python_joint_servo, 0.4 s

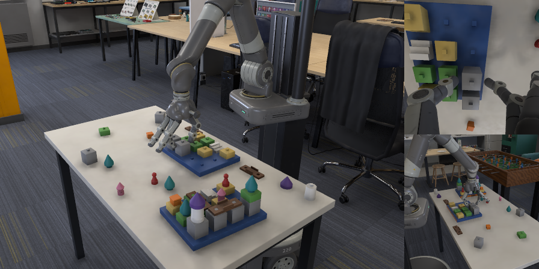R joints -19 20 6 118 -16 50 -2, 480 192 78, 0 0 -100, 96 28 0, 57, tips 0 -41 176, 30 124 158, 0 39 178, -30 122 159. Torso joints 630. Base. Camera 854 1399 684, -32 -85 -42, -94 35 0
arm.servo_j([-0.340, 0.342, 0.103, 2.058, -0.282, 0.866, -0.038])
arm.gripper.move(0.057)
arm.move_thumb(0.000, -0.041, 0.176)
arm.move_index(0.030, 0.124, 0.158)
arm.move_middle(0.000, 0.039, 0.178)
arm.move_ring(-0.030, 0.122, 0.159)
torso.move(0.630)
base.move(0.000, 0.000, 0.000)

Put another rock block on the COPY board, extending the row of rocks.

arm.servo_j([-0.326, 0.279, 0.105, 2.040, -0.297, 0.961, -0.088])
arm.gripper.move(0.058)
arm.move_thumb(0.000, -0.042, 0.176)
arm.move_index(0.030, 0.123, 0.158)
arm.move_middle(0.000, 0.040, 0.178)
arm.move_ring(-0.030, 0.126, 0.157)
